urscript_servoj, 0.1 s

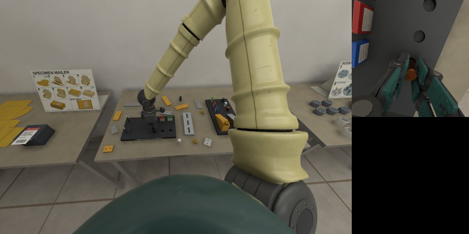R joints 134 21 27 125 -66 -36 1, 590 -126 67, 0 0 -100, -91 41 0, 16. Torso joints 656. Base. Head -28 47. Camera 121 -38 654, 60 -32 -73, -47 -88 0
servoj([2.3452, 0.3586, 0.4734, 2.1738, -1.1491, -0.6364, 0.0251])
rq_move(218)
set_torso([0.656])
set_base([0.000, 0.000, 0.0000])
set_head([-0.4882, 0.8241])

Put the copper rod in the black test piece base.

servoj([2.3399, 0.3543, 0.4693, 2.1732, -1.1551, -0.6283, 0.0300])
rq_move(236)
set_base([0.000, 0.000, 0.0002])
set_head([-0.4868, 0.8238])
